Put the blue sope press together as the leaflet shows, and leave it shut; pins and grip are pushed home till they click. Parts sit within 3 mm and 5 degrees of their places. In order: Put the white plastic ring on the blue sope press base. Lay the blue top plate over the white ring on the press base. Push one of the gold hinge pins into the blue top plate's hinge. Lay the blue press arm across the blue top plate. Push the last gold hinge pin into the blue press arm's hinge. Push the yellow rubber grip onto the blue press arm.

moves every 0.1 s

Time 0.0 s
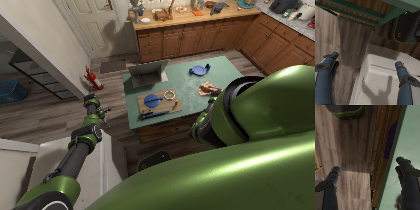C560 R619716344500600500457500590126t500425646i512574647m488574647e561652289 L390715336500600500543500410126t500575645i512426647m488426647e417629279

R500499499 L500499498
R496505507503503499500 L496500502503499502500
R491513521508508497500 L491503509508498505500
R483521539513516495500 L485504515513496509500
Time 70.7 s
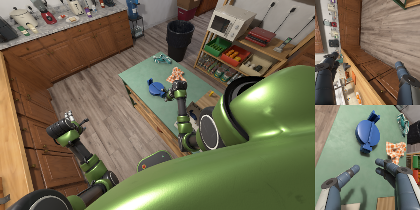C560 R523686381490579561544449574036t500473645i512526647m488526647e544656277 L365668313447557562537582456126t500575645i512426647m488426647e440656227

R500504499e500505501 L500504500e499505501
R500511500e500512501 L500511500e499512501
R500520499e500520501 L500520499e500520501
R500529499e500526500 L500528499e501526499
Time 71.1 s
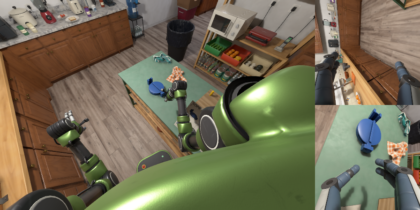C560 R523686381490579561544449574036t500473645i512526647m488526647e545655277 L365668313447558562537582456126t500575645i512426647m488426647e440655226

R501534499e500529499 L501534499e501529498
R501534499e500530499 L501534499e501530499
R501531499e500530500 L501531499e500530500
R500530499e500530500 L500530499e500530500
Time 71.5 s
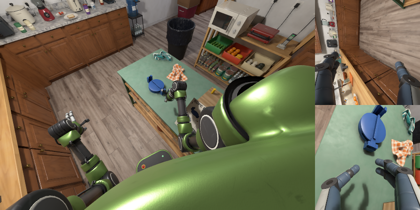C560 R523687381490579561544449574036t500473645i512526647m488526647e545656277 L365670313447558562537582456126t500575645i512426647m488426647e440656226

R500529499e500530501 L500529499e499530501
R500529499e500530501 L500529499e499530501
R500529499e500530501 L500528499e499530501
R501529499e500530501 L500529499e500530501
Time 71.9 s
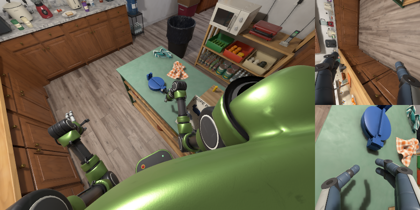C560 R523687381490579561544449574036t500473645i512526647m488526647e545656277 L365670313447558562537582456126t500575645i512426647m488426647e440656226

R501529499e500530501 L500528499e499530501
R501525499e500530502 L501525499e499530502
R500518499e500525503 L501518499e498525502
hold
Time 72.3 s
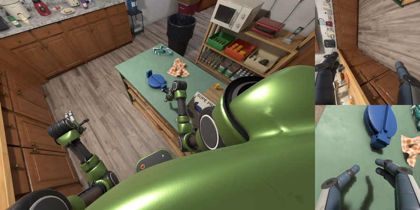C560 R523686381490579561544449574036t500473645i512526647m488526647e545655277 L365668313447557562537582456126t500575645i512426647m488426647e440655226

L500504499
hold
hold
hold
R507506513500501496500
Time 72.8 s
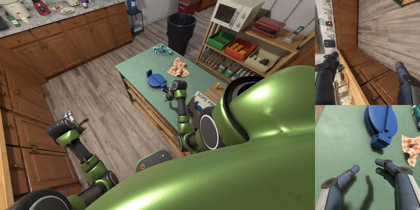C560 R523686381490579561544449574036t500473645i512526647m488526647e545656277 L365668313447557562537582456126t500575645i512426647m488426647e440656227

R515513528500501491500
R523518545500502486500
R529520554499502483500
R534519559497502480500
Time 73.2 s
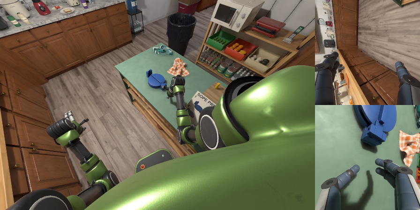C560 R530691394502580560538444573036t500473645i512526647m488526647e544654287 L365668313447558562537582456126t500575645i512426647m488426647e440656227

R538516561494502479500
R543511560491500478500
R547507558489499477500
R552502553487497478500
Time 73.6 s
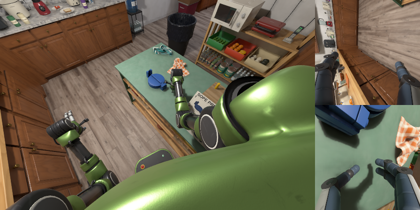C560 R543695413521582553525443579036t500473645i512526647m488526647e542647308 L365668313447558562537582456126t500575645i512426647m488426647e440656226

R556497549485496479500
R560490542483494482500
R564485535482492484500
R568480525481490487500
